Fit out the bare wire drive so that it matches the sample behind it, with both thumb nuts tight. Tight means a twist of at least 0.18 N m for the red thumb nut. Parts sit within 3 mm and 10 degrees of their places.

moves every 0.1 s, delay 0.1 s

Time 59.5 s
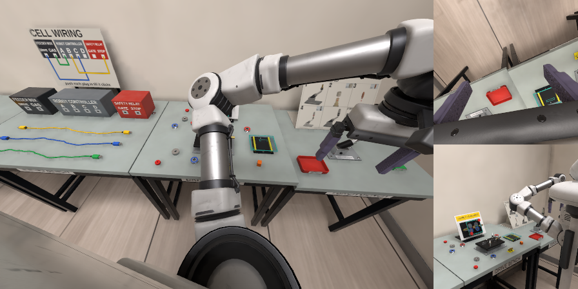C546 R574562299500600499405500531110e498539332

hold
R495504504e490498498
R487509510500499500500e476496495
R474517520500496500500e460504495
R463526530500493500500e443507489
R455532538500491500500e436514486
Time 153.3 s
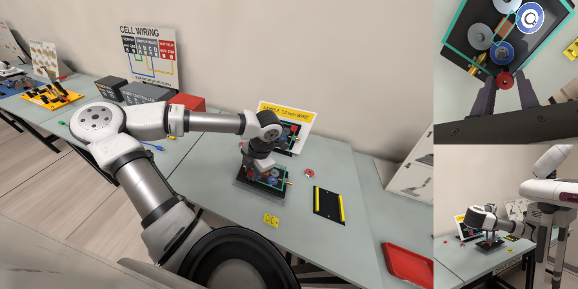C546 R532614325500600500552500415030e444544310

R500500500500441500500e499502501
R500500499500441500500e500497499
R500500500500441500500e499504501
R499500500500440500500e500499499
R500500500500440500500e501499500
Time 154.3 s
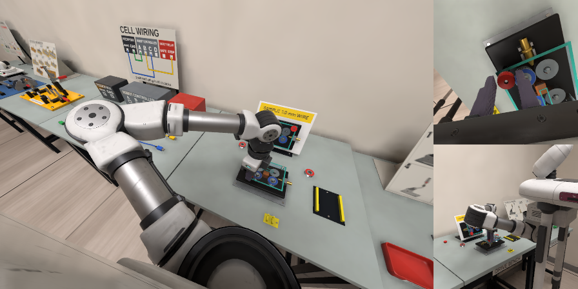C546 R532614324500600500558500581030e444543309

hold
R500500500500501500469
hold
hold
hold
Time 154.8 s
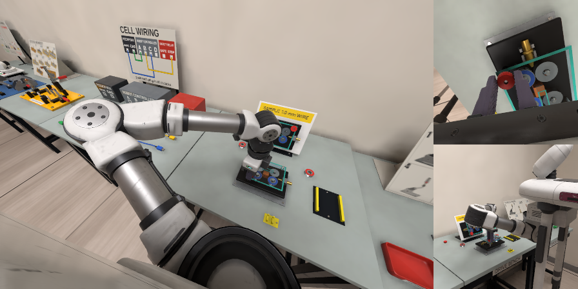C546 R532614325500600500557500582025e444542309

hold
hold
R500500499500512501500
R500500499500535501500
R500500499500552500500
R500500499500559500500e496523506
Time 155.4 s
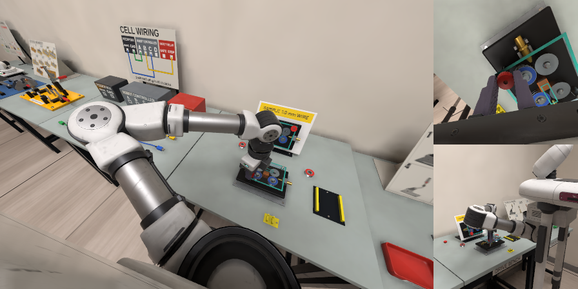C546 R532614325500600501579500562024e444544310

R500500499500560500500
R500500499500560500500
R500500499500560500500
R500500499500560501500e499521506
R500501499500560501500
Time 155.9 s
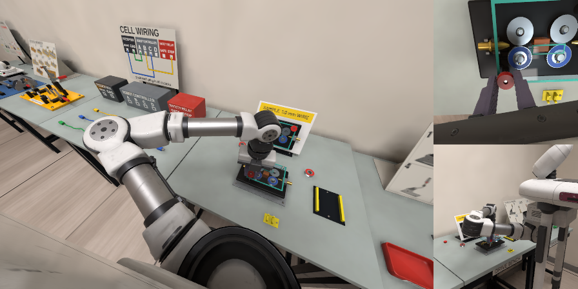C546 R532614325501600501593500463024e442554312

R500501499500559501500
R500501499500559501500
R500500499500560501500
R500500499500560500500
R500500499500560500500
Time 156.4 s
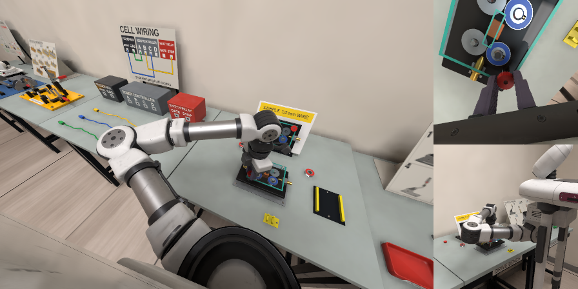C546 R532614325501600501514500401024e443563315

R501500499500560500500e502517504
R501500499500560500500e501502501
R501500499500559500500e501496500
R501500499500559501500
R501500499500560500500
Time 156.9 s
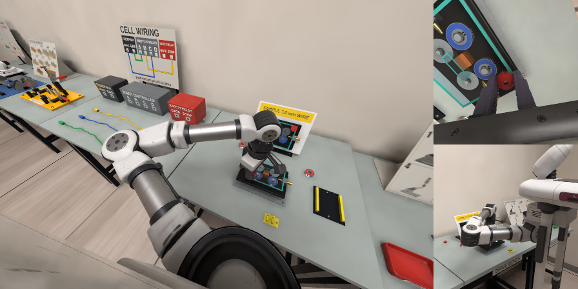C546 R533614325501600500422500438024e443567316

R501500499500560500500e500494499
R501500499499560500500
R501500499499560501500
R501500500500560501500e501502502
R500500500500559500500e498493498
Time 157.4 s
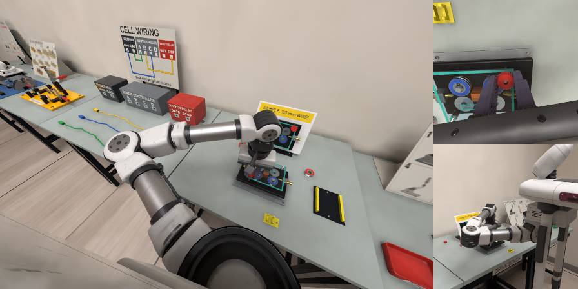C546 R533614325500600499407500537024e443568316

R500500500500559500500
R500500500500559500500
R501500499500547500500
R501500499500525500500
hold
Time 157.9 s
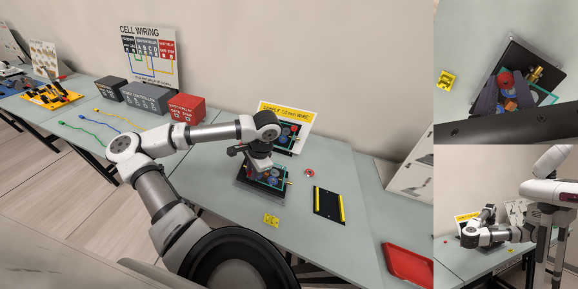C546 R533614325499600500474500597024e444569316

hold
hold
R500500500500500500514
R500500500500500500507
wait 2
R500500500500488500500
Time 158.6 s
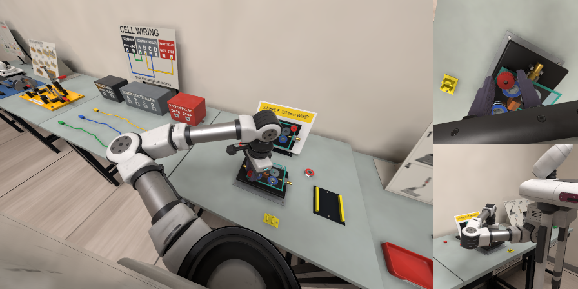C546 R533614325499600500477500597038e444570316

R501500500500467500500
R500500500500451500500
R500500500500446500500
R499500500500445500500
R500500500500445500500
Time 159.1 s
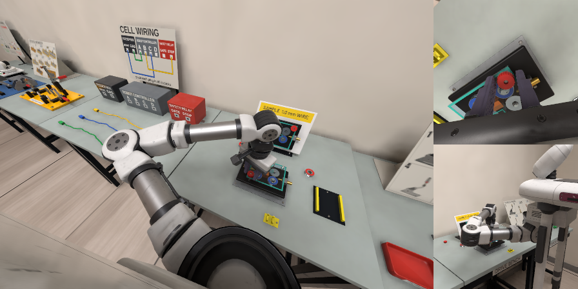C546 R533614325499600500427500569031e443566316

R500500499500445500500
R500500499500445500500
R500499500500445500500
R500500501500445500500
R500500500500445500500
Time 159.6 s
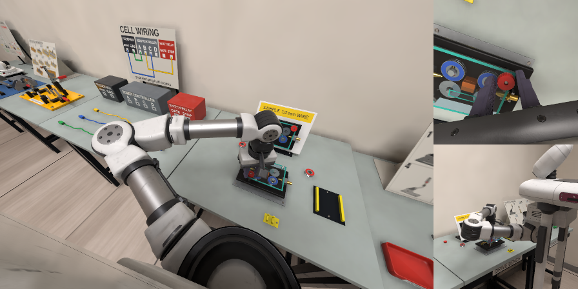C546 R533614325500600499402500479031e443558314

R499500500500445500500
R500500500501445499500
R500500500500445499500
R499500500500445500500
R499500500500445500500
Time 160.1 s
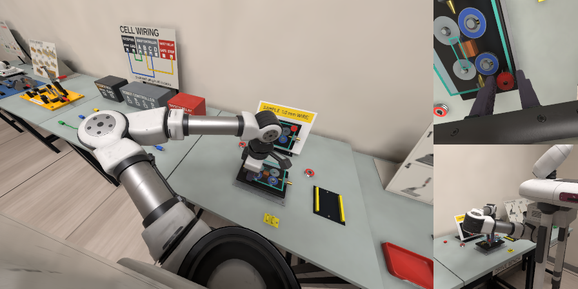C546 R532614325501600500463500407031e443549311

R500499500500445500500e501493498
R500499500500445500500e500500500
R501500500500445500500
R500500500500445500500e500502501
R500500500500445500500
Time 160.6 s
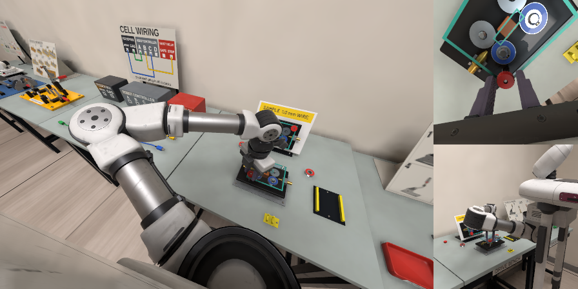C546 R532614325500600500556500417031e444544310

R500501500500445500500e499503501
R500500500501445500500e500503501
R501500500501445500500
R500501500500445500500e500501500
R500501500500445500500e500503501
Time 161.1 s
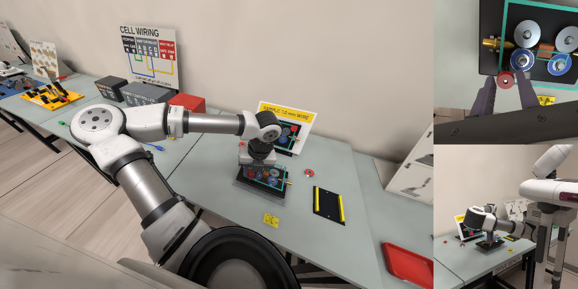C546 R532614325500600501600500499031e444545310

R500500501500445500500
R500499501500445500500e500501501
R500500500500456500500
R500500500500477500500e499504501
hold
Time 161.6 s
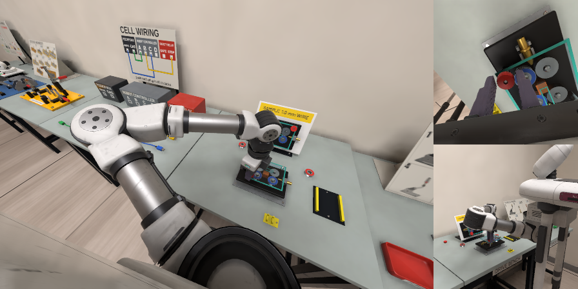C546 R532614325500600500561500579031e444545310

hold
R500500500500500500469
hold
hold
hold
hold
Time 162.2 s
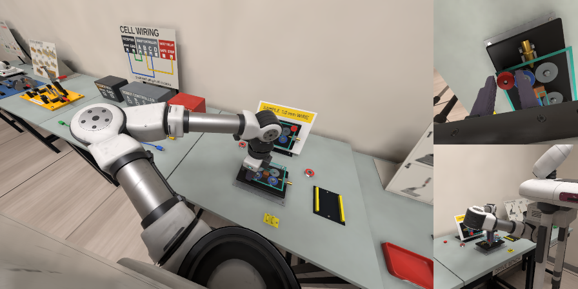C546 R532614325499600500556500583025e444545310

hold
R500500500500513500500
R500501500500535500500
R500501500500552500500
R500500500500558500500
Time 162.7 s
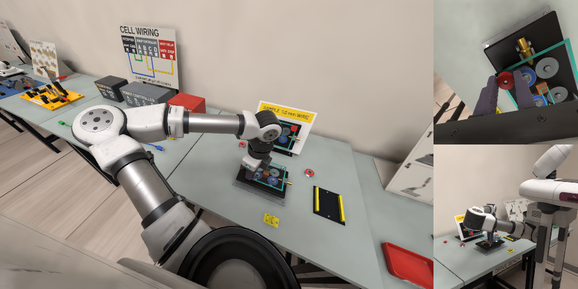C546 R532614325499600501572500569024e444547311

R500500500500560500500e498523506
R500500499500560500500
R500500499500559500500
R500500499500559500500
R500500499500560500500
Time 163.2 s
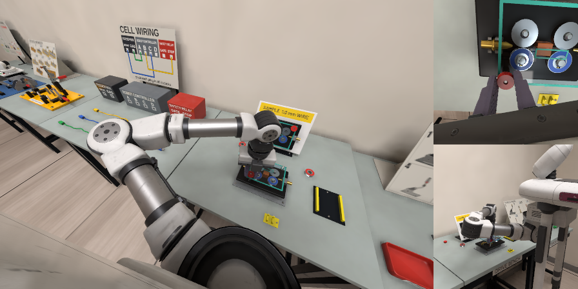C546 R532614325500600501596500473024e443557313

R500500500500560500500
R500500500500559500500e501519504
R500501500500559501500
R500501500500559501500
R500501500500560500500
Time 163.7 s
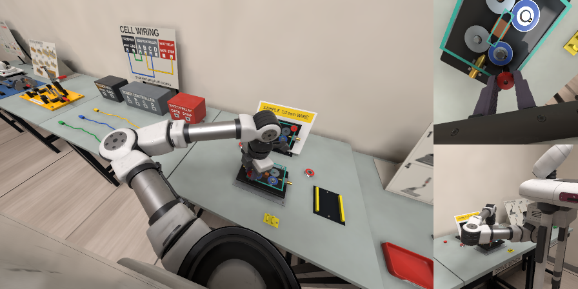C546 R532614325501600500525500403024e443566315

R500501500500560500500e500501500
R500501499500559500500e500495499
R500501499500559500500
R500501500500560500500
R500501500500560500500e500494499
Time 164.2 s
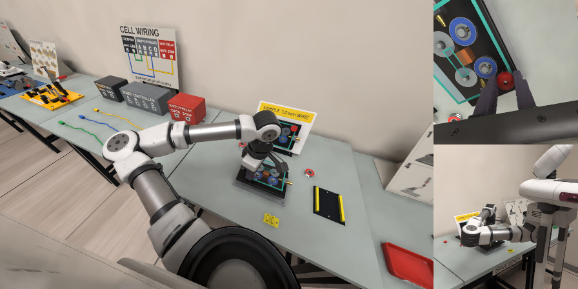C546 R532614325501600500429500430024e443568316

R500501499500559500500
R500501499500559500500
R500501499500560500500e502510502
R500500499500560500500e500494499
R500500500500559500500
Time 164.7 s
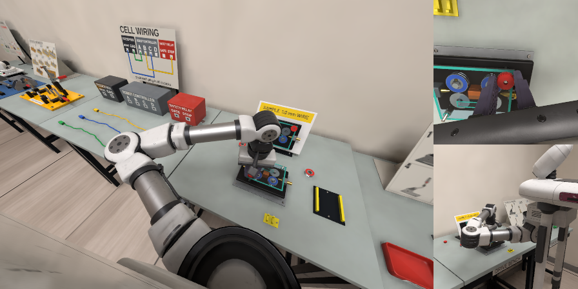C546 R533614325500600499404500527024e443569316

R500501500500559500500
R500501500500560500500
R500501499500547500500
R500501499500525500500
hold
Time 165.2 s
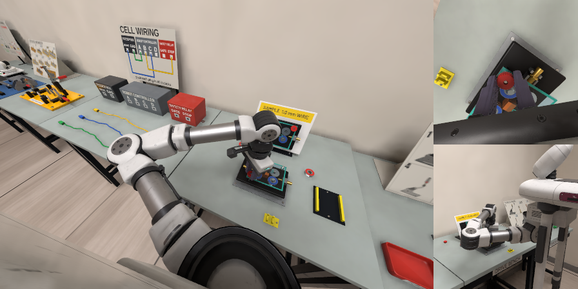C546 R533614325500600500470500595024e444571316

hold
hold
R500501500500499500514
R500501500500499500507
hold
hold
